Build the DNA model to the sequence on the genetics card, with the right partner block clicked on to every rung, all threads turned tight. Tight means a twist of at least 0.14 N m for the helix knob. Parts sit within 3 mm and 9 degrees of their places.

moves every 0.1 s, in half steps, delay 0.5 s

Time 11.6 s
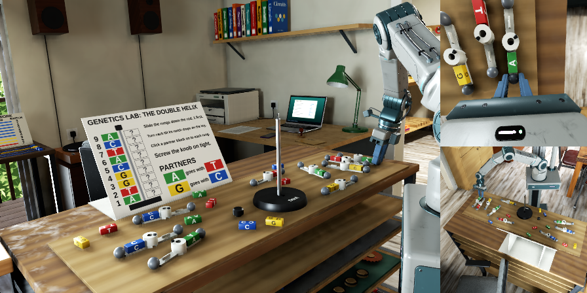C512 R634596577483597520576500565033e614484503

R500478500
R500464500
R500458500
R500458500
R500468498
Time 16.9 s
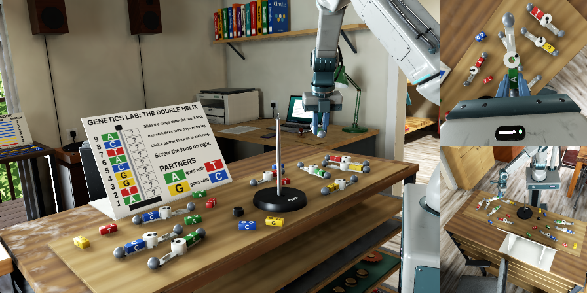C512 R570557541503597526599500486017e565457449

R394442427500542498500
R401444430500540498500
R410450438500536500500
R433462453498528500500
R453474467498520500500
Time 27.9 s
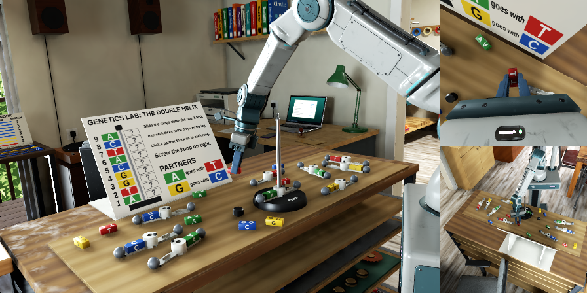C512 R512584531474596503513500599017e561470470

R556500439500458498500
R538500456500472498500
R522500471498482500500
R514500482498490500500
hold
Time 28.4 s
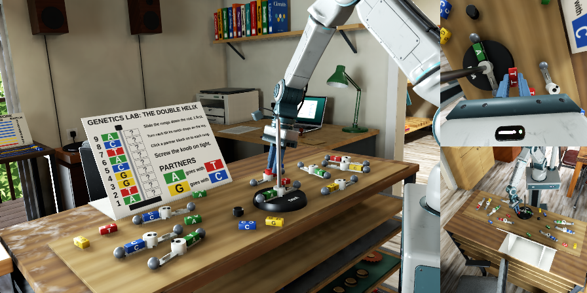C512 R538582515477596486447500585017e579459471

R502500498
hold
hold
hold
R502508498
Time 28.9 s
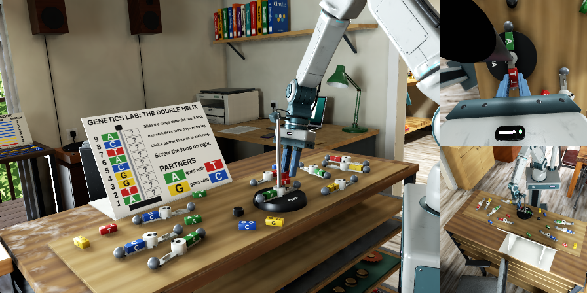C512 R544582508480596483435500576017e583457469

R501518494502502500500
R501528494
R500532498500502500500
R500528500
R500522502
R500516500
R500514500
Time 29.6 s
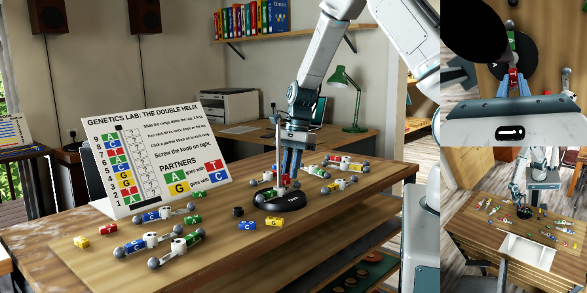C512 R544585507480597483436500576017e582458470

hold
R500506500
hold
hold
R500500500500500500500
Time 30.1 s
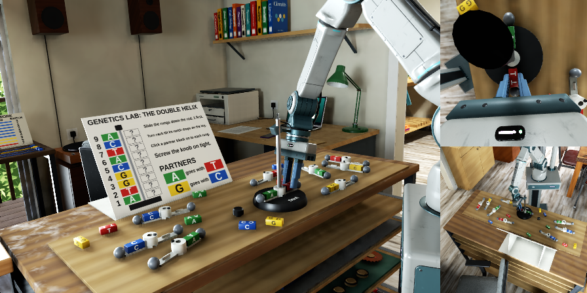C512 R544591507480596483436500577017e581461474

hold
hold
hold
R500500500500500500519
hold
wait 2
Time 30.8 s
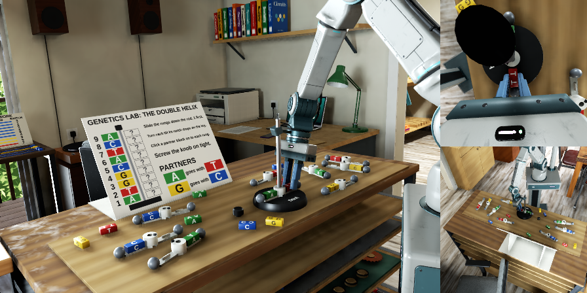C512 R544591507479596483436500577017e582461474

R500496502
R505484505500500498500
R510470515
R511458535
R507460564500496500500
R496476598500494500500
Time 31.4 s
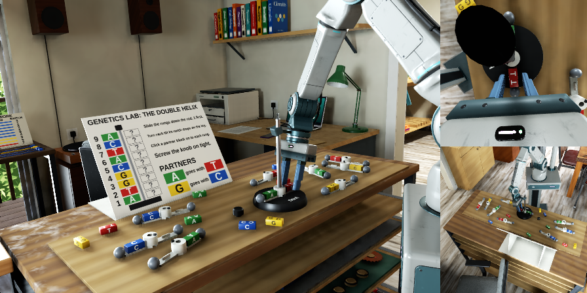C512 R544591507479596483436500577036e582461474

R490496623500492500500
R487506635500492500500
R487508631500492500500
R489508615502494500500
R489508593502496500500e485568549
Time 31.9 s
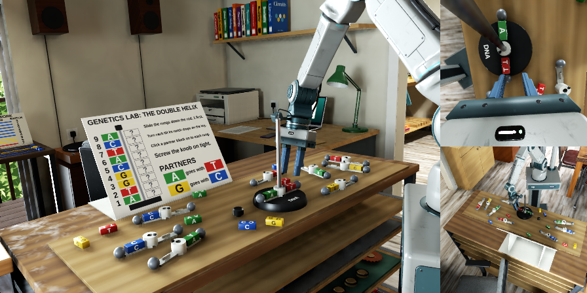C512 R546582520480597483434500575036e583461476

R492506568502496500500
R492504544
R498500525
R500500512
hold
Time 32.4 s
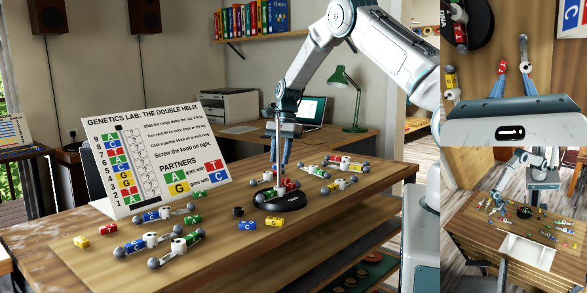C512 R543584552482597481430500571036e580480493

R498500502500498500500
R500500500
R500500500500500500500
hold
hold
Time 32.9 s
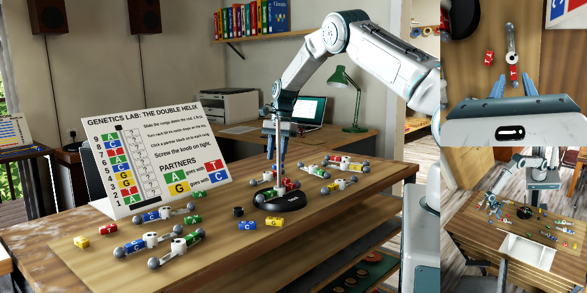C512 R542585559482597482429500570036e579486496

R501516496
R501532494
R501546496
R500548500
R500540500
R500528500
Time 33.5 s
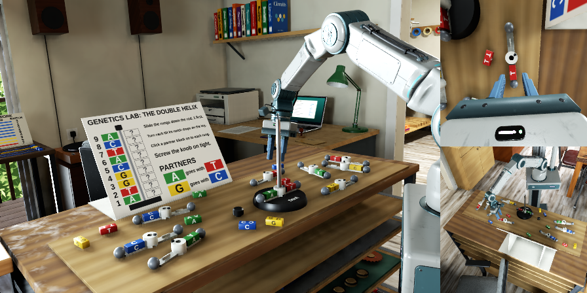C512 R541585559482597482428500570036e579486497

R500512500
R500504500
hold
R500500500500500500464
hold
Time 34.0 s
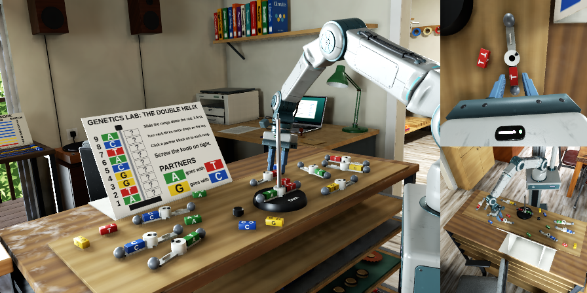C512 R542596558482597481428500570036e578491499

hold
hold
hold
hold
R500484498
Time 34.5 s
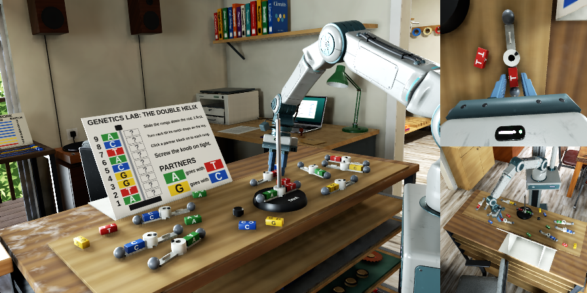C512 R542597558482597482428500570017e578492499

R499464496500504500500
R493442483500520500500
R487428466500540502500
R478426445500564502500
R471430427500582500500e482404408
R468432422498590500500e476408394
R468430420498590500500
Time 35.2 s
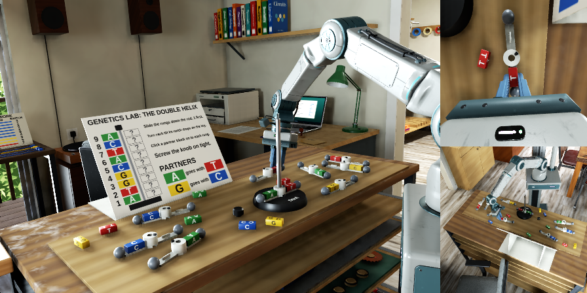C512 R541590557481597483433500574017e579486496

R470428421498590500500
R470428421500590500500
R468426422498590500500
R470426421498590500500
R473428423498590500500
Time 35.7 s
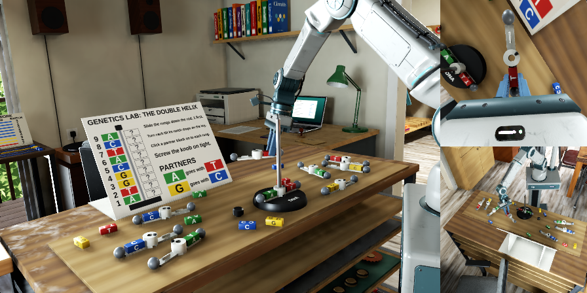C512 R534571539474597500498500600017e575462472

R475430425498588500500e494478392
R479430424498588500500
R479428422500588498500
R483432428500584498500
R484440436500574498500
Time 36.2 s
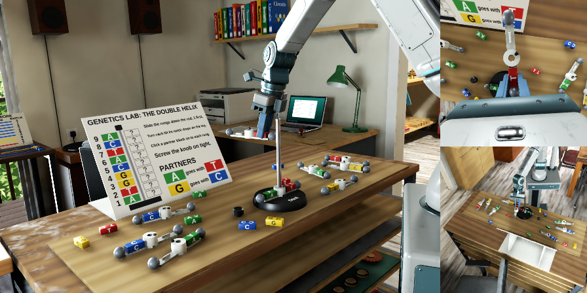C512 R527552518482597519572500569017e574449442

R489454451500558498500
R493466467500540498500
R495478481500526498500
R498488488500516500500e490506485
R499494494500508500500
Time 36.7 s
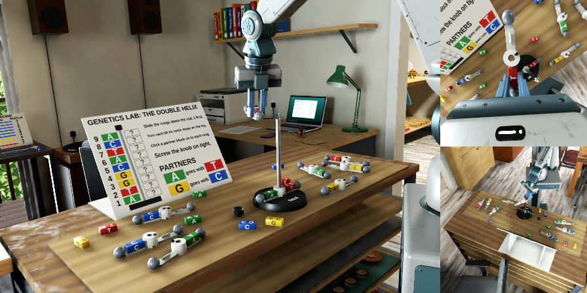C512 R522534499499597526600501500017e574447419

R499498496
hold
hold
hold
R516500498
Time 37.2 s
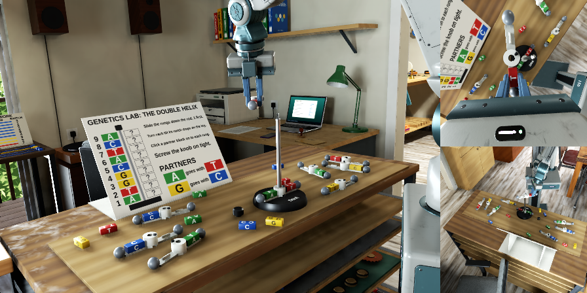C512 R520529493506597525597500477017e572448414

R532502495
R544504494
R549508491
R545512491
R540516494498500498500
R524522497
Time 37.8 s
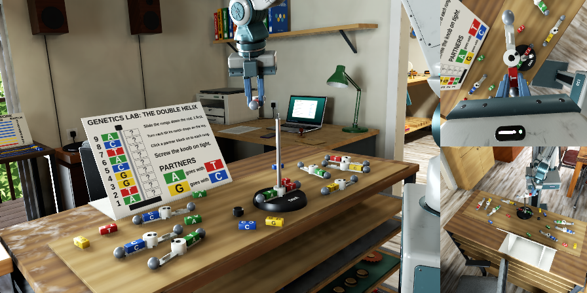C512 R523529493506597525597500477017e575446414

R508526499
R500528500
R500528500
R500526500
R500524500
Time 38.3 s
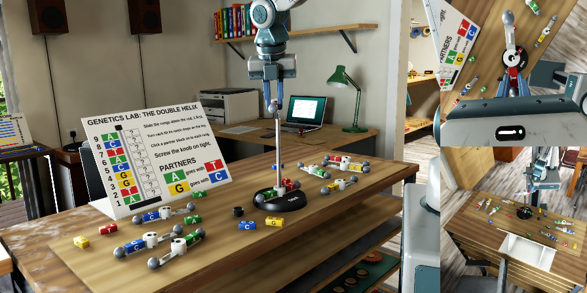C512 R534532491506597524597500477017e584443415

R500516500
hold
R500498500500500502500
hold
hold
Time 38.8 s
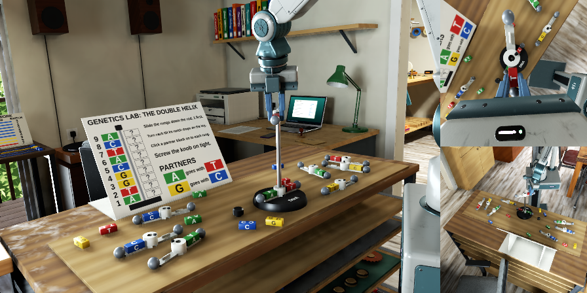C512 R534540491506597524597499477017e579444414

R500514500
R500534500
R500562500
R500582500
R498596500
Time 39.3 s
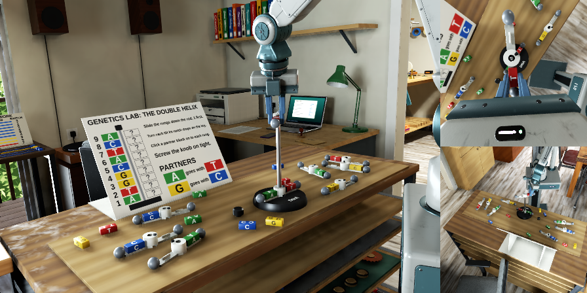C512 R534540491506597524597500477017e580444415

R498598500
R498598500
R498594500
R498580500
R498560500
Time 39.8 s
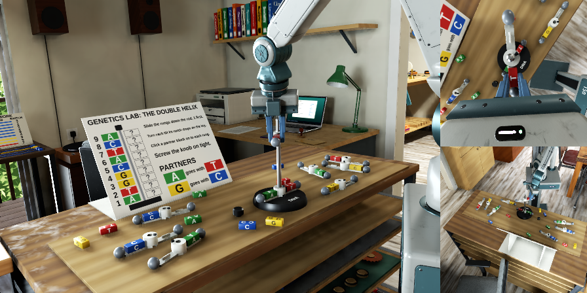C512 R534558491506597524597500477017e569449416

R498542500
R498530500
R498520500
R498514500
hold
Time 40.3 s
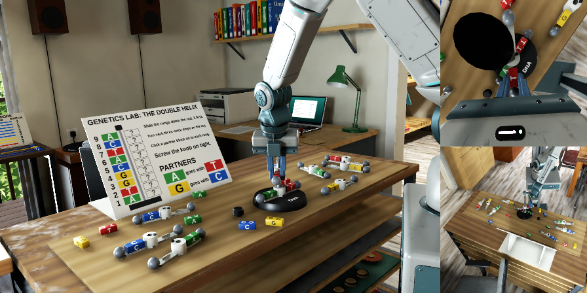C512 R534580491506597524597500477017e555458423

R498502500
hold
hold
R500500500500500500500
hold
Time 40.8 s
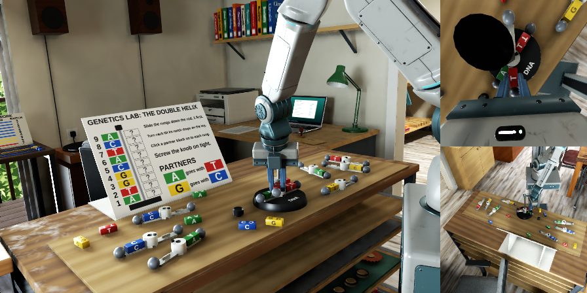C512 R534585491506597524597500476017e553460425

hold
hold
R500500500500500500519
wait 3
R500496498
R497484494500498500500
R490468489500494500500
R478456489502486500500
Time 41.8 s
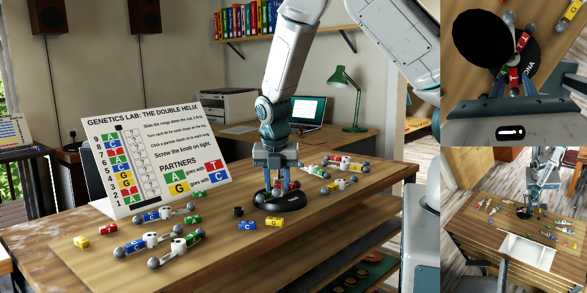C512 R534585491506597525597500476036e553460425

R459456496504472499500
R435470512506452499500
R415488529508434499500
R407500540508422501500
R408508546508418503500
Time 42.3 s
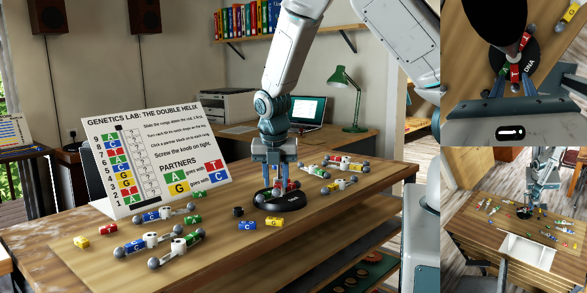C512 R531578489504597526599500484036e556457421

R411514552507416505500
R413518555507412505500
R419518556507410505500
R426518557505410505500
R432518559503410508500
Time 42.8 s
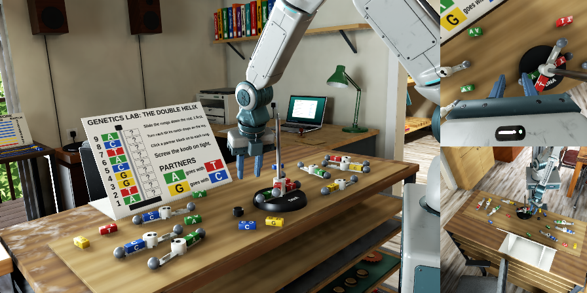C512 R511577496488595529592499540036e557457431

R438518558501414508500
R451514552501424508500
R463512540499438506500
R474510528499454504500
R483508519499470504500
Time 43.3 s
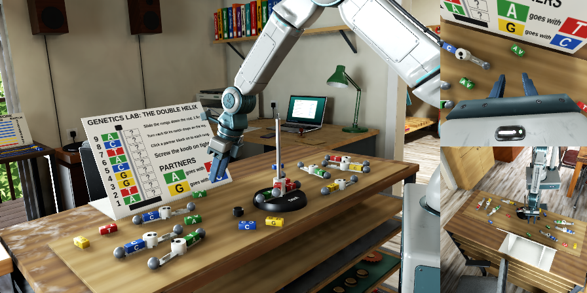C512 R489582510466593513534499594036e562466465

R489504510500482502500
R495502505500488502500
hold
hold
hold
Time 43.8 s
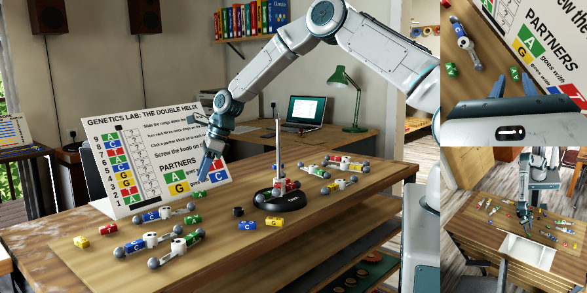C512 R480584520459591493484500599036e567481486

R500514498500490500500
R501530496500480500500
R502546498500482498500
R500550498500492500500
R500542498
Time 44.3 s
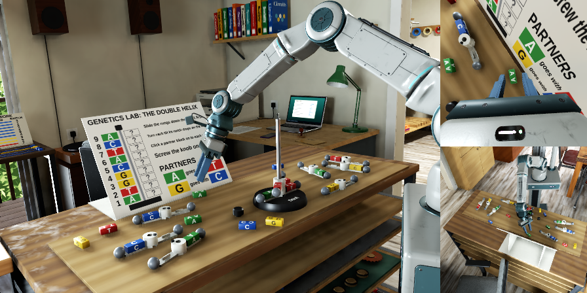C512 R479585521459591491479500598036e568483488

R500528500
R500514502
hold
hold
R500498500500500500464
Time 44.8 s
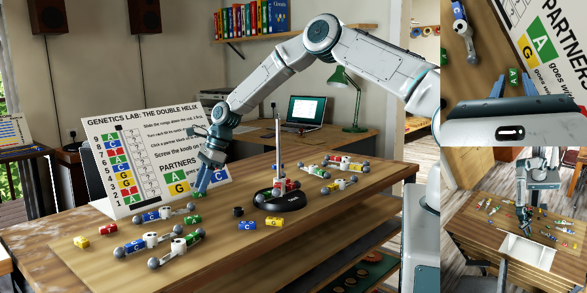C512 R479595520460591487469500595036e567491492

hold
hold
hold
hold
hold
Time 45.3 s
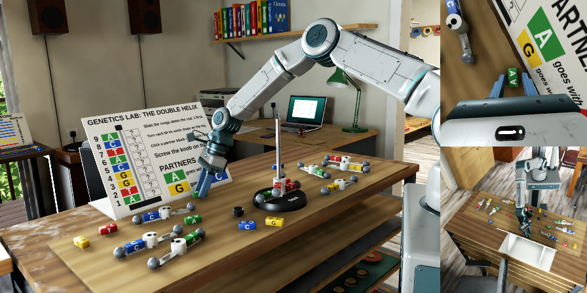C512 R479597520460591487469500595022e566492493

R500484500
R504466499500498500500
R519452495500492500500
R539452492500482498500
R571460490500464498500
R603472485498448498500
R623472482498440500500
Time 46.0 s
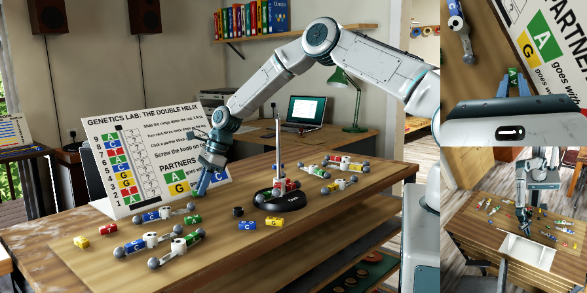C512 R479593520460591487468500595017e567490492

R627466481498438500500
R628464479498436498500
R626468479498436498500
R615476483500442498500
R599484486500450498500
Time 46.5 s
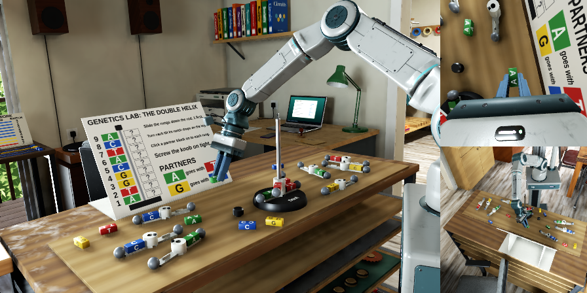C512 R500583517467591474438499578017e583481495

R573492487498462498500
R551498492498474498500
R532500495500484498500
R518500497
R506500497500496500500
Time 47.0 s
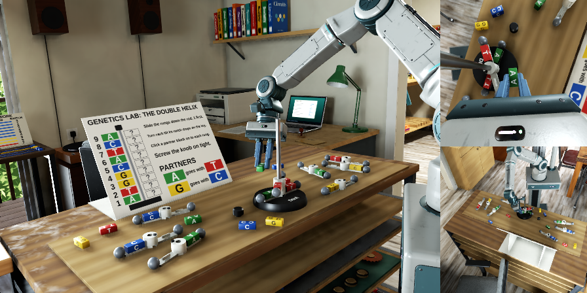C512 R530576513484591461407499536017e602473495

R502500500
R500500500500500500500
hold
hold
R500510498496502501500
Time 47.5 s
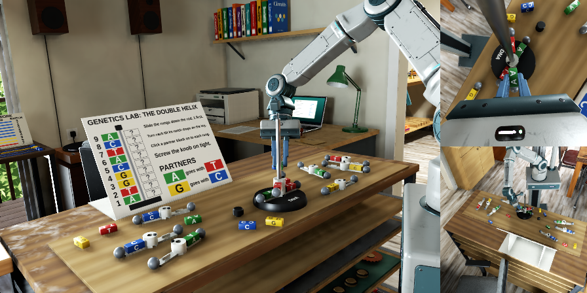C512 R538575511490591459403500523017e605472494

R500520498494504501500
R500528498
R500530500498502500500
R502528498
R500522500
R500518500
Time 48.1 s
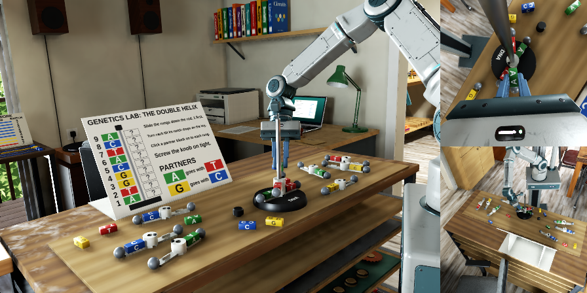C512 R538577511490590457403500524017e605474496

R500514500
R500510500
R500506502
hold
hold
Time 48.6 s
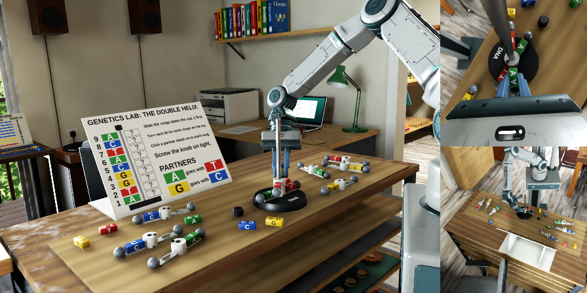C512 R538584511489589456403500525017e604478498

R500500500500500500500
hold
hold
hold
R500500502500500500519
hold
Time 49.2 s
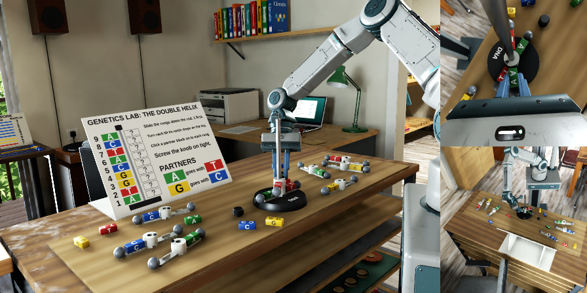C512 R538584510489589455403500525017e604478499

R500500500
hold
R500496502
R501482508502500500500
R506468513502508500500
R513458516504526499500
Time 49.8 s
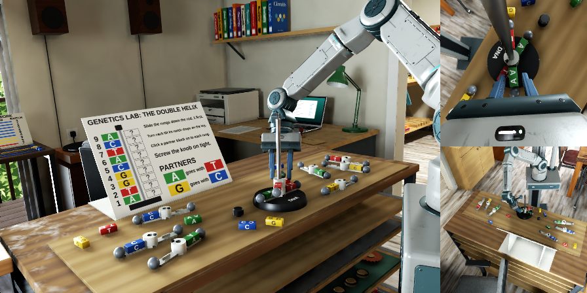C512 R538584511489589455403500525036e605478499

R520460513504550499500
R527472506506574497500
R531488502506592497500
R532500499506602497500
R534506499503606495500
